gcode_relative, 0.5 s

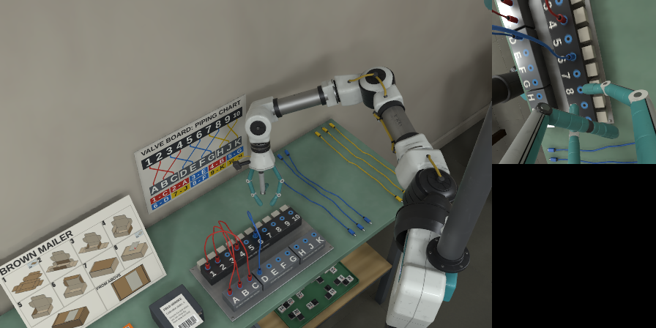R 477 -310 148, -17 26 -95, 18 -94 -29, 50, tips 0 54 154, 17 10 200, -17 10 200. Base. Camera 153 752 1565, 23 -63 -74, -95 -32 -2

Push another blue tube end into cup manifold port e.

G91 G1 X-71.6 Y-18.3 Z-5.2 A-20.0 B14.0 C-30.2 S49.9
